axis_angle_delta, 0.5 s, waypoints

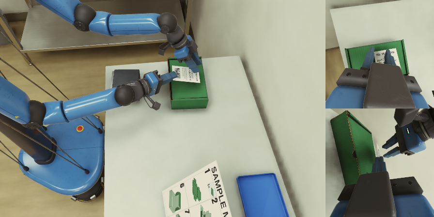R 669 -41 1011, 87 46 -17, 20 -2 98, 0. L 769 -7 1020, 54 -24 -81, -37 -93 3, 32. Base. Camera 566 -681 1827, 5 51 -86, 100 -9 0

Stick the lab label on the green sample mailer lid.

right position: 1.7 0.0 -2.5; rotation: -0.36 -0.93 -0.05 1.2
left position: 1.6 -2.4 -0.5; rotation: 0.35 -0.38 -0.86 3.5
base: 0.0 0.0 0.0
